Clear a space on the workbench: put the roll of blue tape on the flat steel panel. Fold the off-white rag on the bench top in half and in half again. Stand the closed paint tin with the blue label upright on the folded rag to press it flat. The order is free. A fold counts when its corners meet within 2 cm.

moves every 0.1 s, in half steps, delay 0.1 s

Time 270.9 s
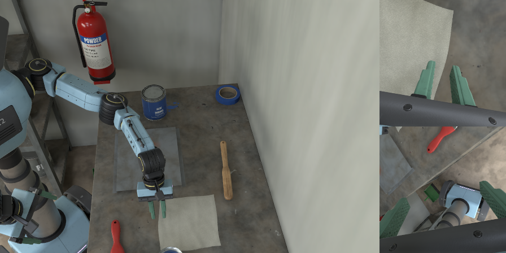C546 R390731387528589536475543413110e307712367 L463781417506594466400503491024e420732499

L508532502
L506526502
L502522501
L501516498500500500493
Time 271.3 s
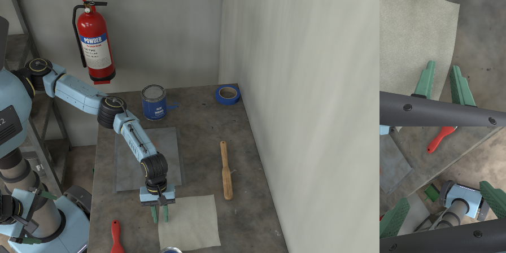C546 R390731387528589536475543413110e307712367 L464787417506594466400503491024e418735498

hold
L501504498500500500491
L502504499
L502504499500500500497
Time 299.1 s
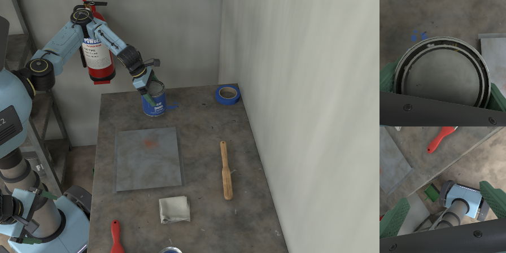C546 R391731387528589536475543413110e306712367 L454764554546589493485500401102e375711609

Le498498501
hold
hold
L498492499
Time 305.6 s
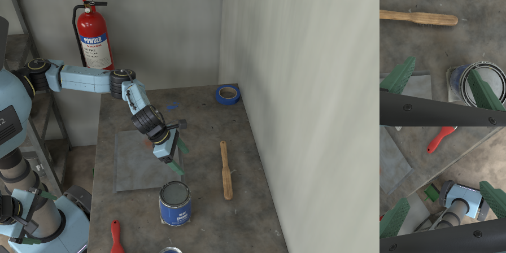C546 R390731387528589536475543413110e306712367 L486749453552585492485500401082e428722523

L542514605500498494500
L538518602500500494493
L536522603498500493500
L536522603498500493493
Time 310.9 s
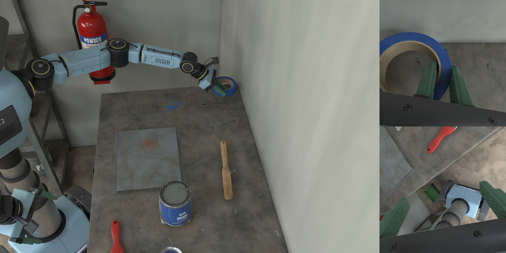C546 R390731387528589536475543413110e306712367 L527775570573567488485500401021e413728580

L472496467
L452496447
L440496432
L432498421
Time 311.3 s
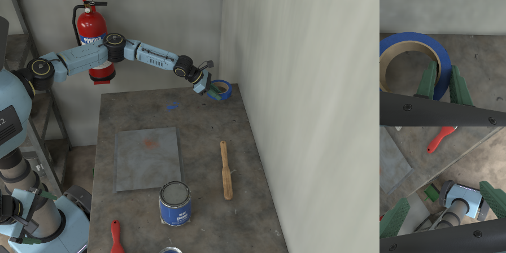C546 R390731387528589536475543413110e306712367 L518775560574567489485500401021e408724588

L430498416
L428498416
L427498418
L429498418
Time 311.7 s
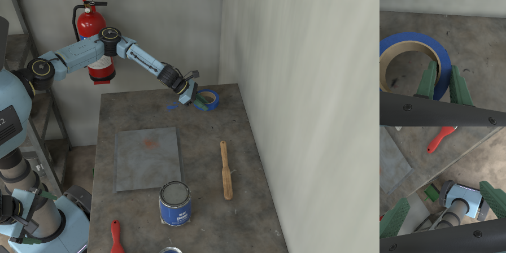C546 R390731387528589536475543413110e306712367 L505774544574567489485500401021e404722591

L431498419
L429498418
L427496418
L425494417
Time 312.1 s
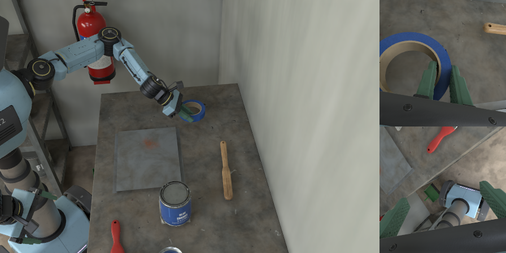C546 R390731387528589536475543413110e306712367 L489774527573567489485500401021e404722592

L426496415
L427496418
L431496419e534518460
L433500419e537522450
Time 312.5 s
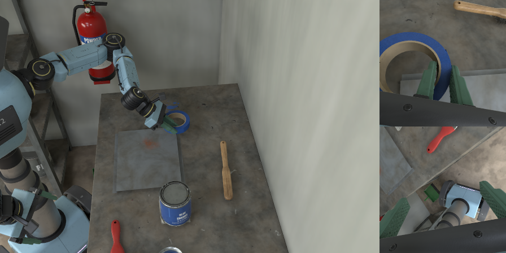C546 R390731387528589536475543413110e306712367 L473773509573567489485500401021e408726587

L433502419e537532442
L431504419e539532434
L432500417
L427504418
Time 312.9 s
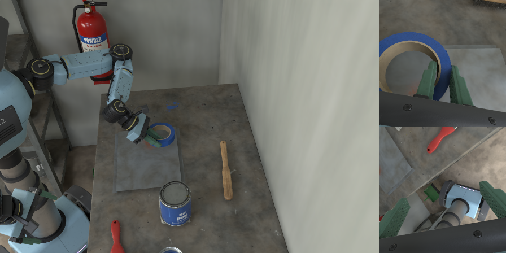C546 R390731387528589536475543413110e306712367 L459773492573567489485500401021e416731575

L429516427
L448536448
L473548470
L491544489
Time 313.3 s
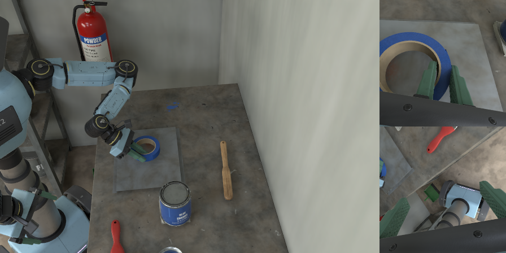C546 R390731387528589536475543413110e306712367 L446778478573567489485500401020e422740558

L497530497
L498516499
hold
hold
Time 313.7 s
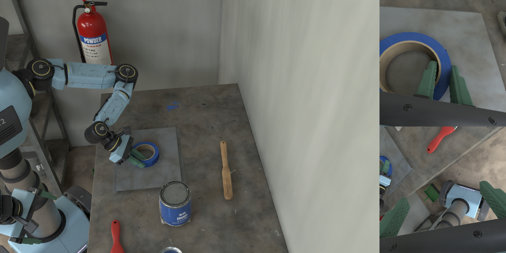C546 R390731387528589536475543413110e306712367 L445784477573567489485500401021e422743556

L502502501500500500522
hold
hold
hold
L496484501
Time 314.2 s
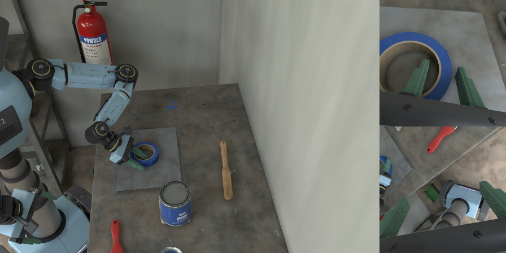C546 R390731387528589536475543413110e306712367 L446784477573567489485500401043e422743556

L487458503
L481434503500500500506e509470496
L476422506
L477420508500500500523
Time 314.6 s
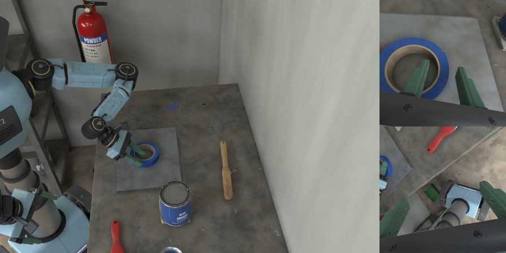C546 R390731387528589536475543413110e306712367 L443776478573567488485500401046e423740556

L481428509
L483432510502500501529
L483434510
L481438509500498500527e508464492
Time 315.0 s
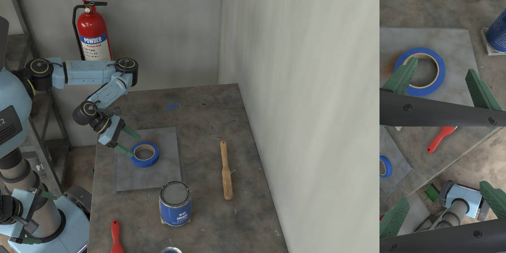C546 R390731387528589536475543413110e306712367 L439760480573567488485500401083e424734555

L481442509e509450496
L486456506e507458498
L493478502e504478501
hold
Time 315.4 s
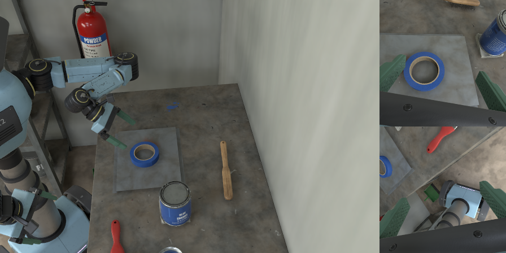C546 R390731387528589536474543413110e306712367 L435748482573567489485500401110e426726554

hold
hold
hold
hold
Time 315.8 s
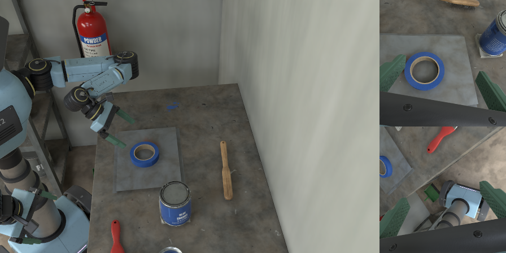C546 R390731387528589536475543413110e306712367 L435747482573567489485500401110e426725554

hold
hold
L500500500
hold
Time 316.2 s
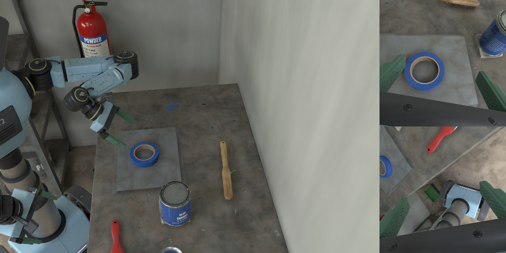C546 R390731387528589536475543413110e306712367 L435747482573567489485500401110e426725554

done
